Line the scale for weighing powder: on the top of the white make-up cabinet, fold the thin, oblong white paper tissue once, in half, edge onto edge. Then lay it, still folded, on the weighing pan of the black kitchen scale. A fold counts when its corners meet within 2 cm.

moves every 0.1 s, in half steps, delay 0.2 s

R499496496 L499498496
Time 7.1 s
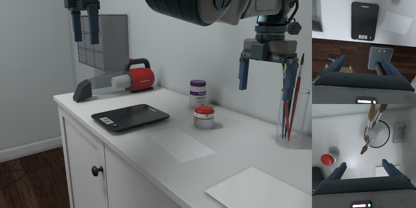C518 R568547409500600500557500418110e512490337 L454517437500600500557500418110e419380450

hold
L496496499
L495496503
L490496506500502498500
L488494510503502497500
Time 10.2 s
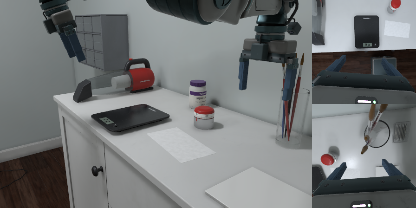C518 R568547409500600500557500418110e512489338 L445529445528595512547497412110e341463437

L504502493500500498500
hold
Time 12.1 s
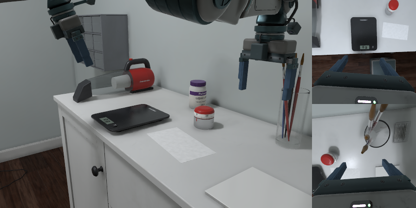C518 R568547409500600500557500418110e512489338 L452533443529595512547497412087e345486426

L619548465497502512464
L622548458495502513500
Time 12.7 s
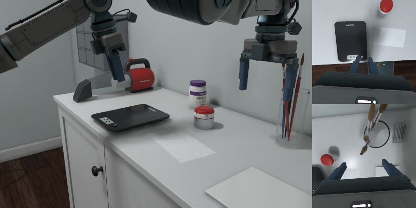C518 R568547409500600500557500418110e512489338 L478545436520597509546498411026e390527395

L614560441495502515500
L612564441494502517500
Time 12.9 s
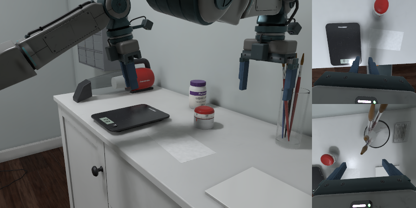C518 R568547409500600500557500418110e512489338 L488549432517598507547498411026e405530385

L603568443494500517500
L594568445494502517500
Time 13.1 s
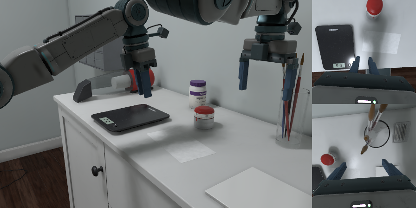C518 R568547409500600500557500418110e512489338 L496554427513599506546499411026e417531377

L581564451495502515500
L567556458495502513500
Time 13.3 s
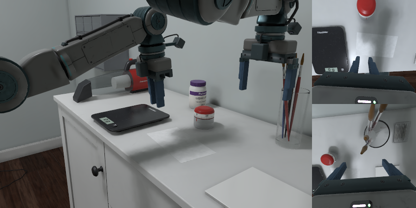C518 R568547409500600500557500418110e512489338 L505560423508600504546500411026e427530372

L544540469496500509500
L525522481
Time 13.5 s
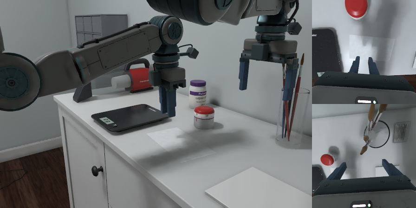C518 R568547409500600500557500418110e512490338 L511565419503600502545500411026e435528368

hold
hold
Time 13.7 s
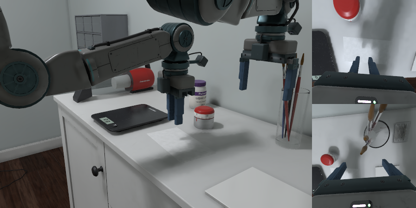C518 R568547409500600500557500418110e512490338 L514568417501600501545501411026e439527367

hold
hold
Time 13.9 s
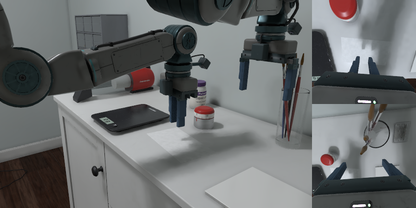C518 R568547409500600500557500418110e512490338 L516569416500600501546500411026e441526366

hold
hold
L498498500
L498498502
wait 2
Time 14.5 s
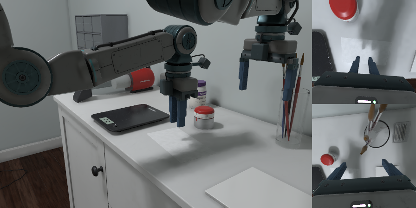C518 R568547409500600500557500418110e512490338 L516569416500600500546500411026e441526366

hold
L503518495
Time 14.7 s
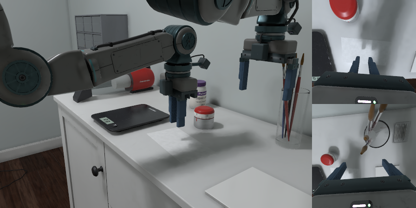C518 R568547409500600500557500418110e512490338 L516569417500600500546500411026e440526367

L508538492
L508560492
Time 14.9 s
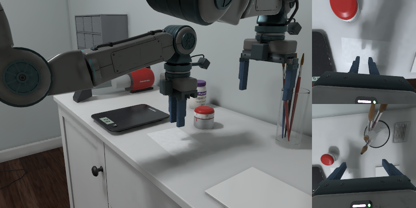C518 R568547409500600500557500418110e512490338 L516569417500600500546500411026e440526367

L506566493
L503560497
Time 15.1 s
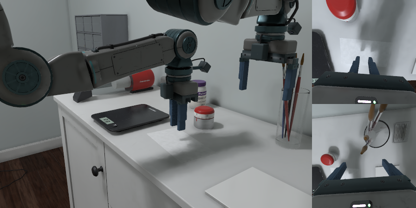C518 R568547409500600500557500418110e512490338 L516572416500600500546500411026e441526367

L500546498
L498528498
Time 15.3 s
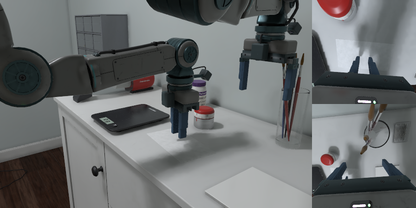C518 R568547409500600500557500418110e512490338 L517578416500600500545500411026e441526367

hold
hold
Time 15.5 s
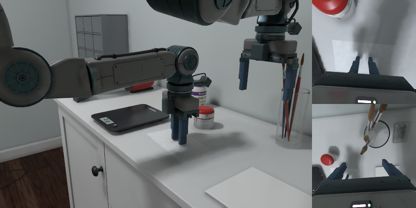C518 R568547409500600500557500418110e512490338 L517582416500600500545500411026e440526367

hold
hold
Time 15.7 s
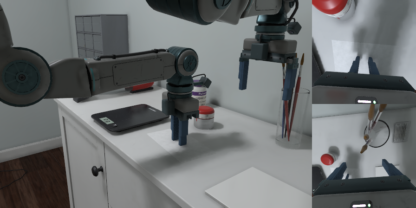C518 R568547409500600500557500418110e512489338 L517582416500600501546500411026e440526367

L498508498500500500490
L498508498500500500490
L498508498500500500490
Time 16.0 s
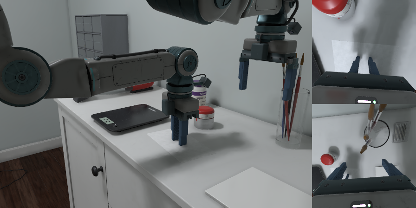C518 R568547409500600500557500418110e512489338 L517582416501600501546500411026e440526367

hold
hold
L498508498500500500492
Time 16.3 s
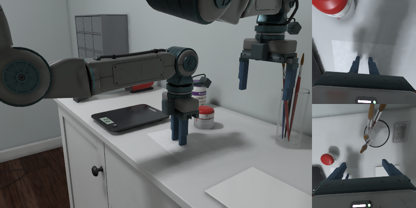C518 R568547409500600500557500418110e512489338 L517582416501600501546500411024e440526367

L497508497500500500492
L497508497500500500495
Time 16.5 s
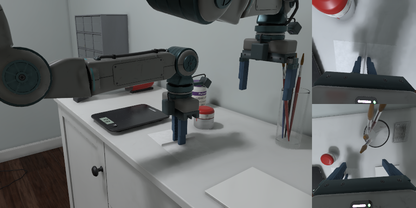C518 R568547409500600500557500418110e512489338 L517582416501600501546500411007e440526367

hold
hold
hold
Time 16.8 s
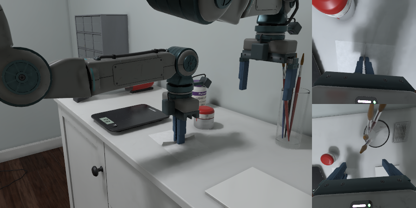C518 R568547409500600500557500418110e512489338 L517582416501600501546500411006e440526367

hold
hold
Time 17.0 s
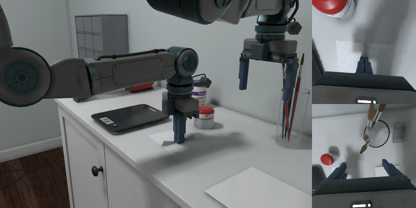C518 R568547409500600500557500418110e512489338 L517582416501600501546500411001e440526367

hold
L499486494491500496500
L503462488481500492500
L508430481471500485500
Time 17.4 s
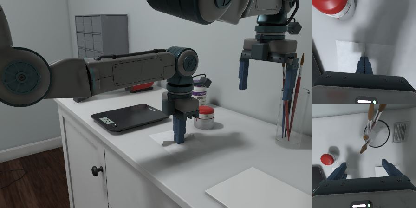C518 R568547409500600500557500418110e512489338 L517582416501600500546500411001e440526367

L512404474463500481500
L515402469458500478500
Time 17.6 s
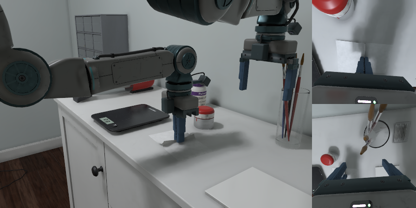C518 R568547409500600500557500418110e512489338 L518580415503600495546495411001e440526368

L516410465454500477500
L517420463452502475500
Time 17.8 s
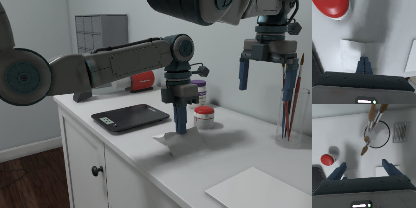C518 R568547409500600500557500418110e512490338 L519573413508599486545484412001e439527370

L516430465452502475500
L512448474452502475500
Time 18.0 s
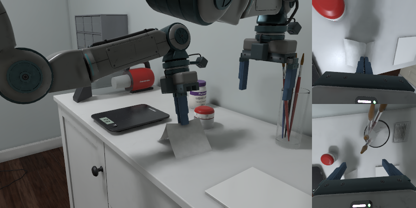C518 R568547409500600500557500418110e512490338 L520566410514596474544470415001e438526373

L505470487454500475500
L494494507458500478500
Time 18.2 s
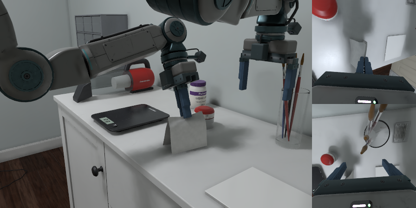C518 R568547409500600500557500418110e512490338 L521562408518592465542460418001e437526377

L484512525465500482500
L476522544476500488500
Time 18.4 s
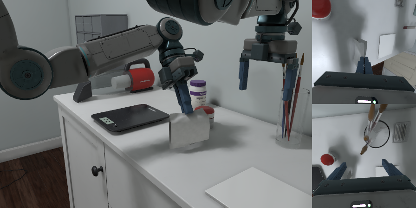C518 R568547409500600500557500418110e512490338 L522559407525584451538445425001e435526381

L470524553
L466524560
